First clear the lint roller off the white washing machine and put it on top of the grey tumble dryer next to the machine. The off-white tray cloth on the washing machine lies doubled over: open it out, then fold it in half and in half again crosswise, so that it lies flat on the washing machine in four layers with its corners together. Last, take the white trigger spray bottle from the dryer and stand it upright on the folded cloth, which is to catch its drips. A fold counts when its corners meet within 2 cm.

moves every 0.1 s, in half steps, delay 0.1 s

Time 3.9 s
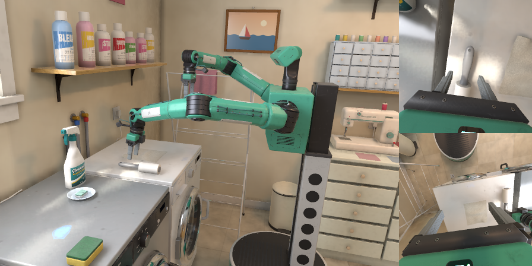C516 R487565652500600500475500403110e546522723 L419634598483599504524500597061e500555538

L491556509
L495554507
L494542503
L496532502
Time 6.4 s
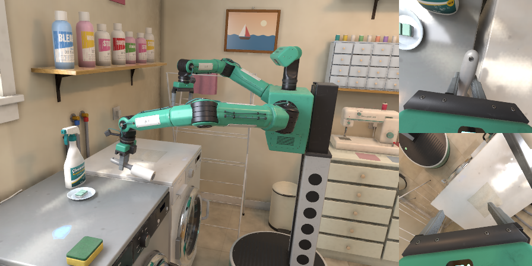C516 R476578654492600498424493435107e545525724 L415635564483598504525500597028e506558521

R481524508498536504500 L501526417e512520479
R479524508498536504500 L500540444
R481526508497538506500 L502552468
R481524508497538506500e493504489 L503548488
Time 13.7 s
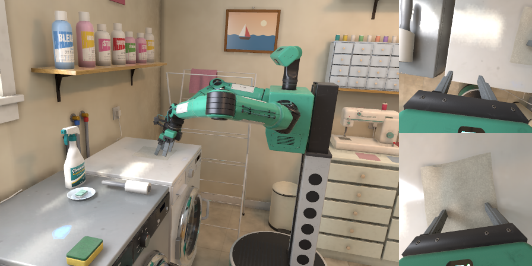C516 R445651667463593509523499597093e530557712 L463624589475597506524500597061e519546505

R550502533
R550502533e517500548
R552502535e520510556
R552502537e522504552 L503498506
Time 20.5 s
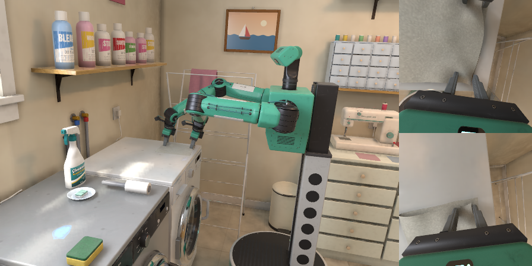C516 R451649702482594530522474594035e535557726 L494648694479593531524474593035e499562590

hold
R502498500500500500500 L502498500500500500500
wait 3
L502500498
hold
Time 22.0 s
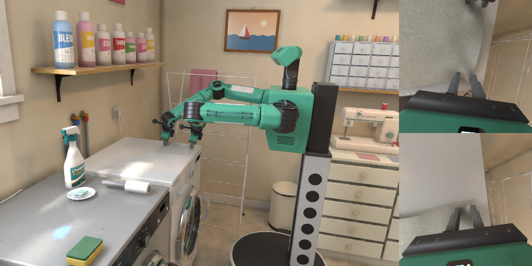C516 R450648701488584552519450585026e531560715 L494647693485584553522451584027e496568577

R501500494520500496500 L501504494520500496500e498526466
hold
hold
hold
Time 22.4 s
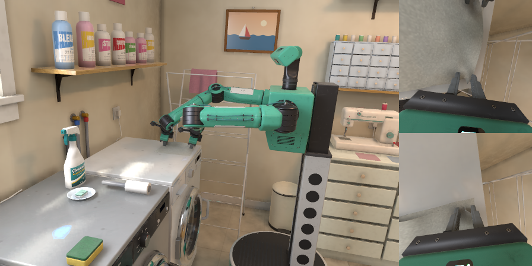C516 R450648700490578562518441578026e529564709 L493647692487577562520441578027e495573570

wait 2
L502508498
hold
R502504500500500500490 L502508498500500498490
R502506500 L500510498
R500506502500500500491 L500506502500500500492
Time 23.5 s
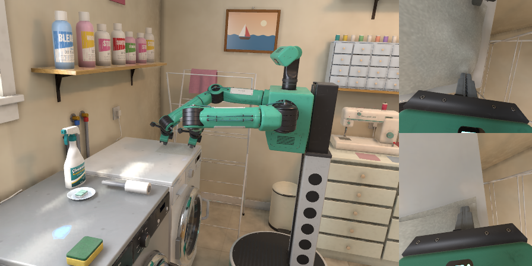C516 R450649700491578562518440578000e529565709 L493648693488577562520441578002e496573571

R502498500 L500504498
R502492498498500500500 L500498496
R499476492496500502500 L499482490
R498462486494500503500 L496466482
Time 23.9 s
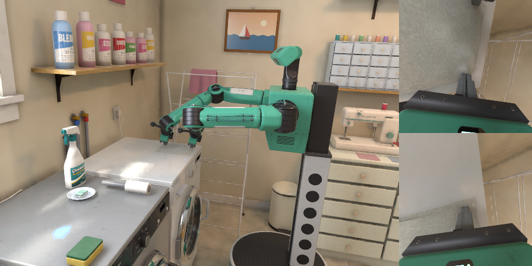C516 R450649701491578561518441579000e529565709 L493647693488578562520441578002e495573570

R500452478492500503500 L497452476
R497450474492498503500 L497448472e500466468
R495452470492498505500 L494452466e502464464
R494456464490500505500 L492456461e502470460
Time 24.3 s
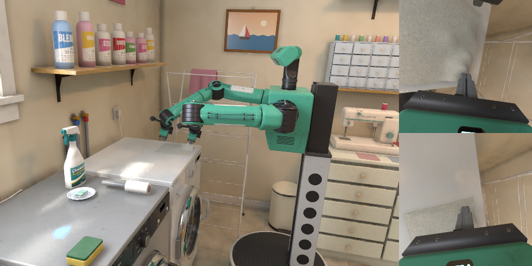C516 R449639696488581557519445582000e529559710 L492639688487578561520441579002e495567565

R491458455490500503500 L491458453e504474447
R488460447488500503500 L488462445e506476447
R489472441488498503500 L489474441e508488443
R488472445490498505500 L488474445e510486443
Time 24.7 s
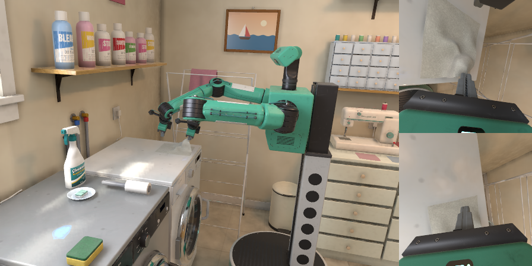C516 R447631687486585551520452586000e529555708 L489630678487578561520441579002e496561554

R493480456492500505500 L491480455e509490455
R495486472494500503500 L495486470500500500500e507496469
R499492488 L499492488
R502498498498500500500
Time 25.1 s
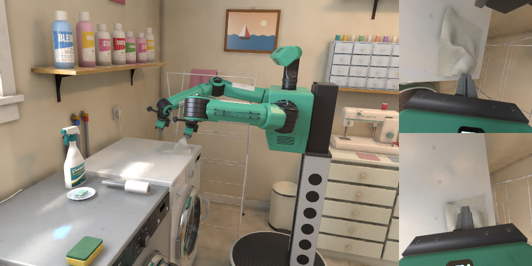C516 R444626677483587546521458588000e529554703 L487626667487578562520441578002e498558544

hold
hold
hold
hold
L504500504
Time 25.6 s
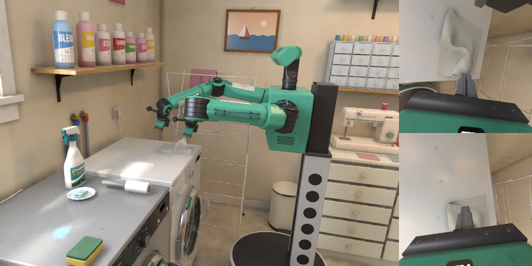C516 R444626677483588545521459589000e529554703 L486626667487578561520441578002e498558543

hold
hold
hold
R504500504498500500515
R514506519490500501500
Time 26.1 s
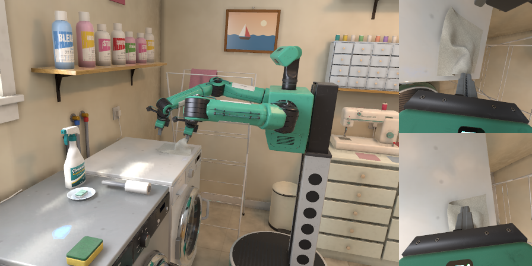C516 R444626677483588545521459589000e529554703 L487626668487578561520441578002e498558544

R524514536480500500536
R534522553472502501500
R541528560466502500524
R541528562464502500500
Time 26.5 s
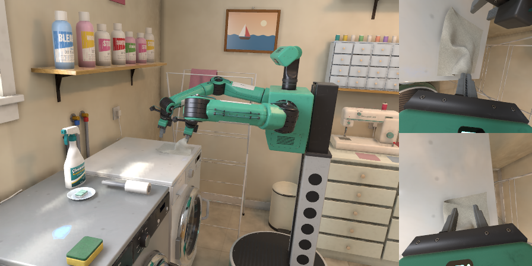C516 R448629683483593533522471593037e532554717 L487626668487578562520441578002e498558544

R539526560466502500513
R534520549472502499500
R524514534480502500500
R512506515490500501500
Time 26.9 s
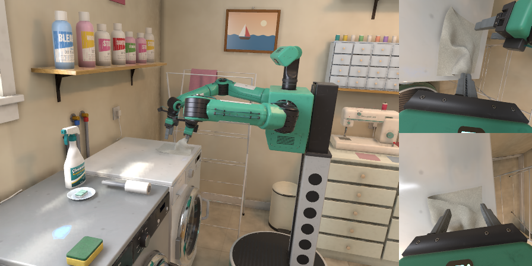C516 R456635696483598509523495597072e542558740 L487626668487578561520441579002e498558544

R506502503
hold
hold
hold
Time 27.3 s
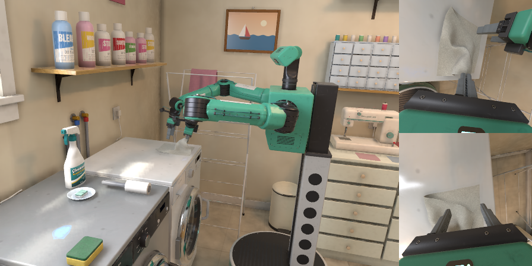C516 R458636698483598505523499597072e544559743 L487626668487578561520441578002e498558544

hold
hold
R500498498
hold
hold
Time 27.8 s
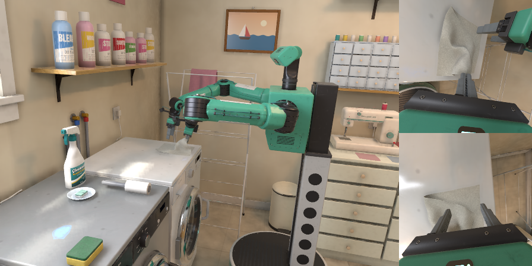C516 R457636698483598505523499597072e544559743 L487626668487578561520441578002e498558544

hold
R520512496497512494496
R536528494495526490492
R544538493495534490500
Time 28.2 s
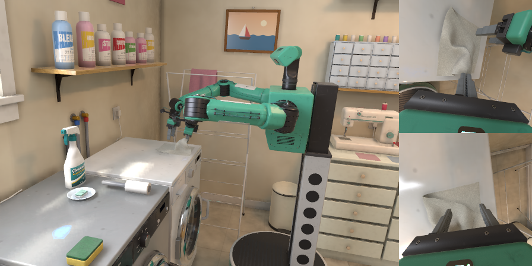C516 R460639697486599505529500596063e544560743 L487626668487578561520441578002e498558544

R543538491497534490500
R537536492497526490500
R526534495497518492500
R514530498
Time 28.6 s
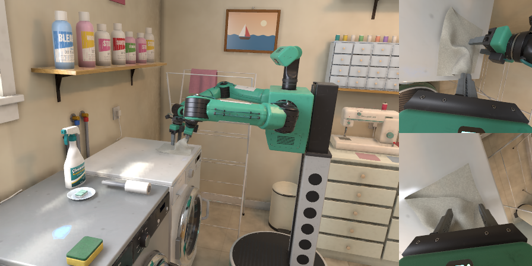C516 R468647696494600504550499587064e545563744 L487626668487578561520441578002e498558544

R506526497
R502514498
R502502500
R502502500500500500497
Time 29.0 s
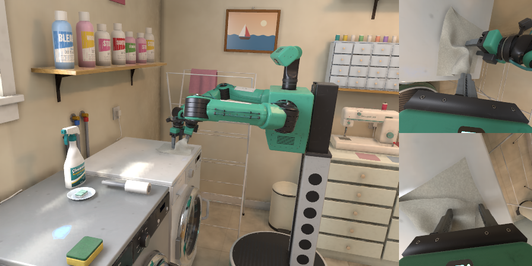C516 R469651695495600504552500586063e544566744 L487626668487578561520441578002e498558544

hold
hold
hold
hold
R500502496502500500490
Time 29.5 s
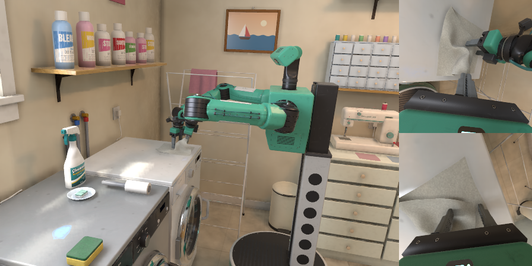C516 R469651695495600503552500586061e544566744 L487626668487578561520441578002e498558544

R497502490502500500490
R495502489504500500490
R495502489504500498490
R495502489508500495490
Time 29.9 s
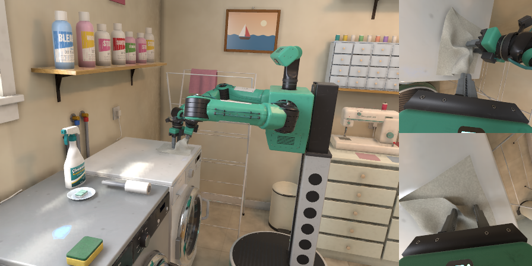C516 R467651693495600504552499585040e543566742 L487626668487578561520441578002e498558544

R495502489510500495490
R497502488511500493490
R497502488513500493490
R497500488511498493489
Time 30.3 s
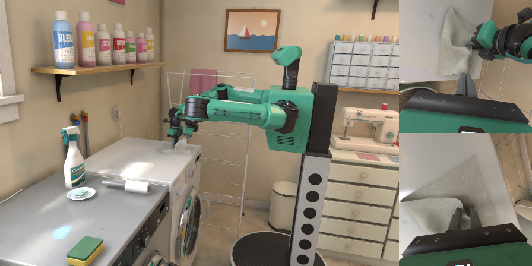C516 R466651691500599511552491585020e540566737 L487626668487578561520441579002e498558544

R497502490510498495490
R497500492506500497495
R499500492
R500500496
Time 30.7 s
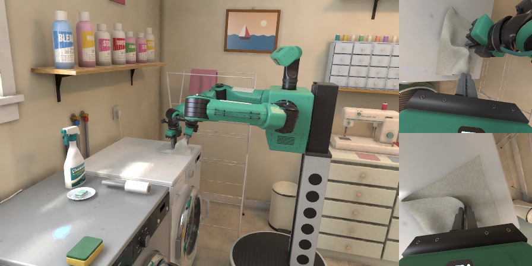C516 R465651689503599516551485585002e537566731 L487626668487578561520441578002e498558544

R500498500
R500496500
R500490500
R498480496e493488487
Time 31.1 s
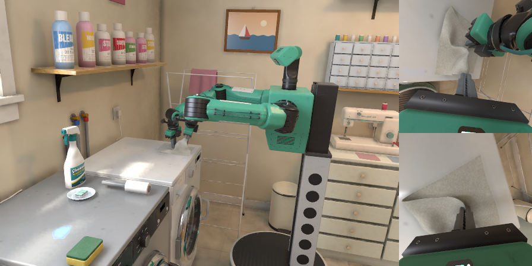C516 R465651689503599516551485585002e536566730 L487626668487578561520441578002e498558544

R495472494e494484487
R495478494e493496487 L504498500
hold
hold
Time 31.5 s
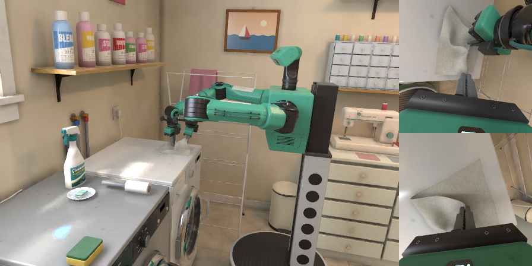C516 R463646688503599516551485585002e536563729 L487626668487578562520441578002e498558544

hold
hold
hold
R502494500500498502500
R489482493502492504500 L502492498
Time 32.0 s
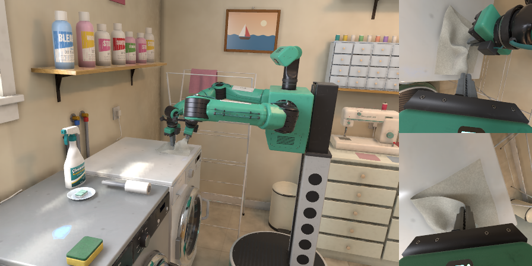C516 R463647688503599516551485585002e536563729 L487626668487578561520441578002e498558544

R476466485505486508500 L502486498
R467454477505482511500 L504484496
R461448476506478513500 L503484492
R461448472506476513500 L500482484
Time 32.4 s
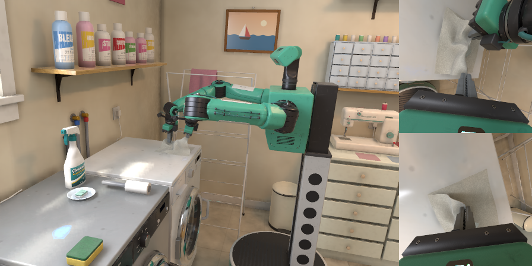C516 R457639685494598519542485590002e535560726 L487623667487578561520441579002e499557543

R464452466506478513500 L497482472502500500500
R469460457503482510500 L493484456504500500500e513498456
R474466447501488508500 L490484443
R479476440501492506500 L491488437502500500500
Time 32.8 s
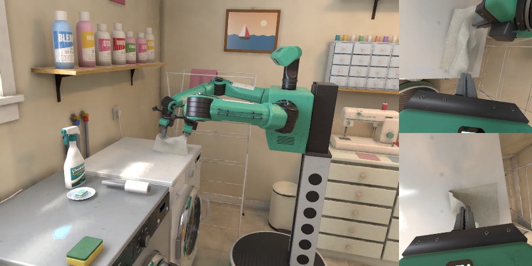C516 R449630676483596520529485594002e533555719 L485620659487577563520440578002e501556536

R483480437501492506500 L491494437502500500500
R485488435501492506500 L489504439504500498500
R485494437501492506500 L489514441e524518445
R486504441499494506500 L489524441502500500500e525520449
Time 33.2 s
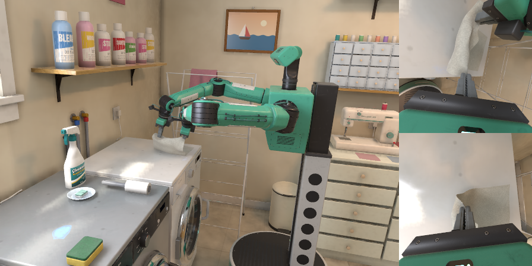C516 R445626662478596520524485596002e530555709 L482620645488576564519438576002e506558522

R488512447497496506500 L492530447502500500500e522522459
R489522453495498507500 L493534451502500500500
R491526457495500507500 L491536453502500500500
R491530459497500506500 L493540454
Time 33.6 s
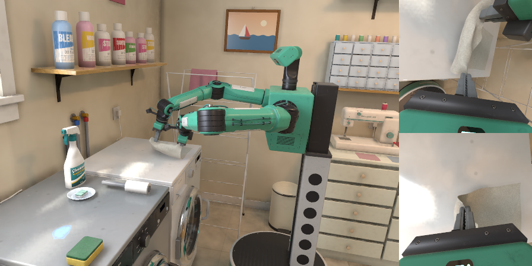C516 R441630650474595517523489597002e527558699 L479627633488574566519437575002e512562511

R492534461497498506500 L493542454502500500500
R494534464497498506500 L494540462
R497534470497500506500 L495534470
R495530476497500506500 L498532478
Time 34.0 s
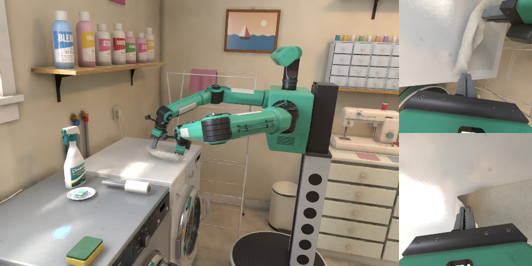C516 R439638641470594515523492597002e526564692 L477636624488573567519436574002e516568504

R498528478 L500534480e505514493
R498528480496500502500 L500534482e504510496
R498528484496500502500 L500534482
R498528486496498502500 L498534484
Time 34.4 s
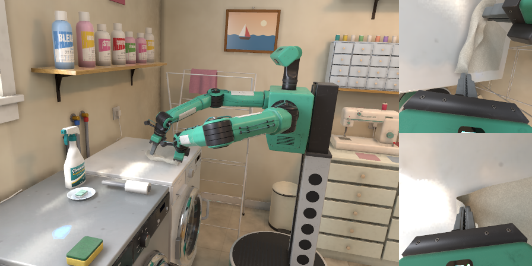C516 R438645637468594513523495597002e526569687 L476644619488574567519436574002e518571502

R499524488 L499528488
R501514494498500502500 L501514494
R504508498
hold
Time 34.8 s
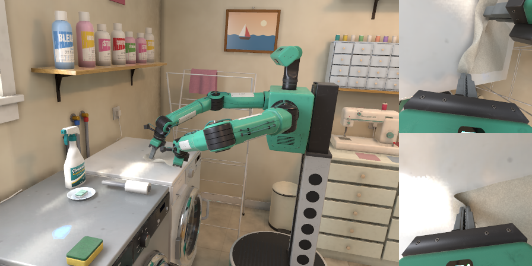C516 R437649634466593512523496597002e526573685 L476649617488573567519435574002e519574501

hold
R500488496496500502500 L501484494
R499472490495500507500 L499464488
R497462488493500509500 L498452484
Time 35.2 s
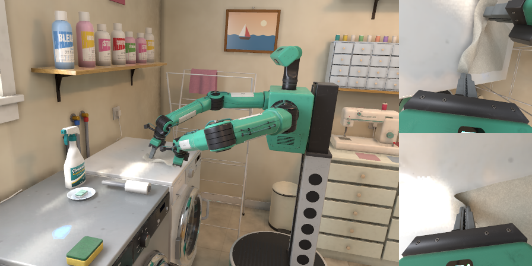C516 R437648633465593510523498597002e526572685 L475647616488574567519436574002e519574500

R496462486493500507500 L500450484
R494472481493500507500 L496460478
R493486473493500509500 L493476471
R493502473493500509500 L495500468
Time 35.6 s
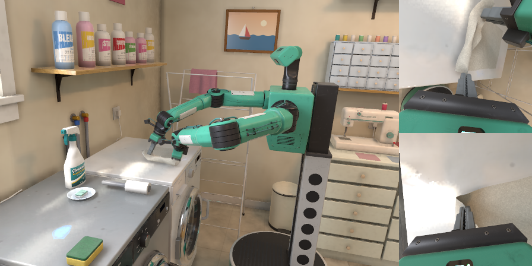C516 R435641629460591505523504597002e526568686 L474638611488574567519436574002e523571496

R495514476495500507500 L497518472e511504489
R496520480497500506500 L497528474
R496520480497500506500 L498528478
R498520480496500504500 L500530478
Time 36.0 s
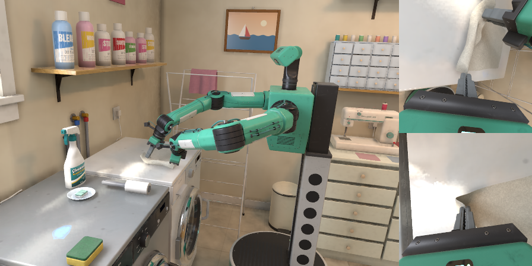C516 R433645624455590502522508597002e526571683 L473642604488574567519436574002e527572493

R498520480496502504500 L497530476
R498518482497502506500 L498528478
R498516486 L500524482
R499514492 L501514492
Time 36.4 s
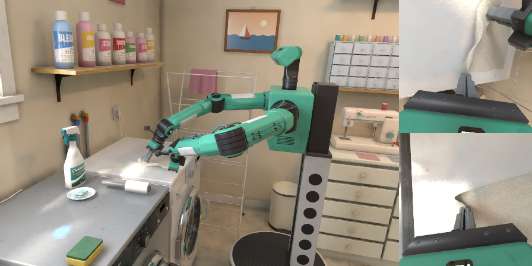C516 R432648619453588501523511597002e526575679 L472649599488573567519435574002e528575491

L502508496
hold
R500512500500500502500 L502508498
hold
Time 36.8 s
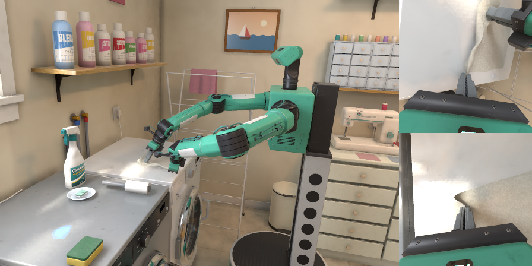C516 R432649619452588500523512597002e527576677 L471649599488572568519435573002e529576490

hold
R500504500500500500520
R500500500500500500540
R500496502500500500538
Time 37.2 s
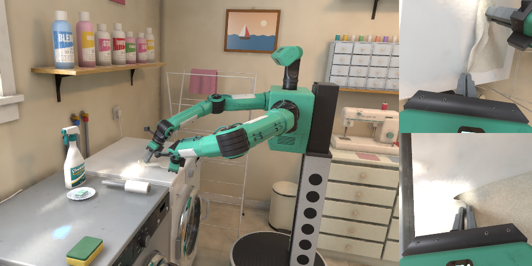C516 R432649618452588500522512597017e527576677 L471649599488572568519435573002e529576490

R502488502500500502527
R504486502
R502482504
R505470506
